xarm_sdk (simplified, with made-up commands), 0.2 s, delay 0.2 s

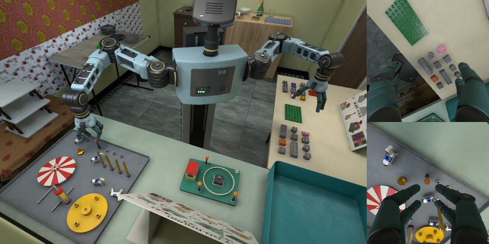R 163 -572 896, 1 0 -100, 2 100 0, 27, tips 18 -22 131, 19 22 131, -19 22 131, -19 -22 131. L 167 504 978, 1 -1 -100, 92 39 0, 112, tips 19 66 131, 19 -66 131, -19 -66 131, -19 66 131. Base. Camera 838 -254 1575, -72 12 -69, 16 99 1
right.set_servo_cartesian([163.2, -571.9, 896.1, 179.9, 0.5, 179.0])
right.set_gripper_position(209)
right.move_thumb(18.3, -21.9, 131.3)
right.move_index(18.6, 21.8, 131.0)
right.move_middle(-18.6, 21.6, 131.3)
right.move_ring(-18.6, -21.8, 131.4)
left.set_servo_cartesian([167.4, 504.1, 977.8, 179.9, 0.5, 113.1])
left.set_gripper_position(850)
left.move_thumb(18.6, 66.0, 131.1)
left.move_index(18.6, -66.1, 131.0)
left.move_middle(-18.6, -66.1, 131.0)
left.move_ring(-18.6, 66.1, 131.0)
base.move(0.0, 0.0, 0.0)

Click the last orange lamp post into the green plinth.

right.set_servo_cartesian([160.9, -576.1, 884.6, 180.4, 0.3, 179.0])
right.set_gripper_position(208)
right.move_thumb(18.3, -22.4, 130.9)
right.move_index(18.6, 22.5, 131.0)
right.move_middle(-18.6, 21.6, 131.2)
left.set_servo_cartesian([167.6, 504.5, 977.5, 180.0, 0.4, 113.1])
left.move_thumb(18.6, 66.1, 131.0)
base.move(-0.1, -0.2, 0.0)
